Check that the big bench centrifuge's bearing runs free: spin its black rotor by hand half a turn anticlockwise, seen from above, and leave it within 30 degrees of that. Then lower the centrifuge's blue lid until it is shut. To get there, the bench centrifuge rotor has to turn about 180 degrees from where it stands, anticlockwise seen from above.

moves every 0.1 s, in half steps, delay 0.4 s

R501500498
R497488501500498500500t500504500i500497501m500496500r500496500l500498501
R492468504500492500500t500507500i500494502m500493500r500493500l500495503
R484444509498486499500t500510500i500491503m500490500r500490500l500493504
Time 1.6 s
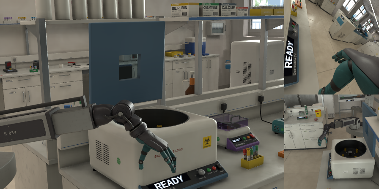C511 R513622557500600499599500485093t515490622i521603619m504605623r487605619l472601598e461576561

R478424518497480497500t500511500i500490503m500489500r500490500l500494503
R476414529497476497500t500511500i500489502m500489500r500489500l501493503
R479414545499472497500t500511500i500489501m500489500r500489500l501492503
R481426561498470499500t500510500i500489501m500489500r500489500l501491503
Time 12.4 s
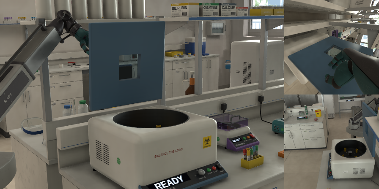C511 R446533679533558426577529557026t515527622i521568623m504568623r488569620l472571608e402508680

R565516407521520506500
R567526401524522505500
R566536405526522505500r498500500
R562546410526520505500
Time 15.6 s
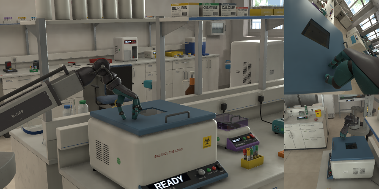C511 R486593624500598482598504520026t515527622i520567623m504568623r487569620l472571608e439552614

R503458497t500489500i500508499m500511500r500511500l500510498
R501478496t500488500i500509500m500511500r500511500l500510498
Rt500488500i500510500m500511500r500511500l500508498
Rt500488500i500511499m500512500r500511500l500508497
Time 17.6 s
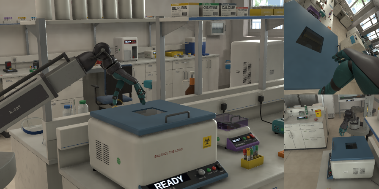C511 R487577623499598482598505519093t515490622i521604619m504605623r488605620l472601599e441539615

hold
hold
hold
hold
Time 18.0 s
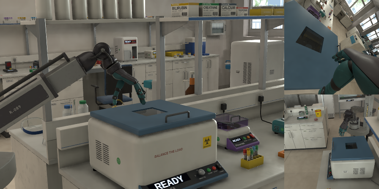C511 R487577623499598482598505519093t515490622i521604619m504605623r488606619l472601599e441539615

done
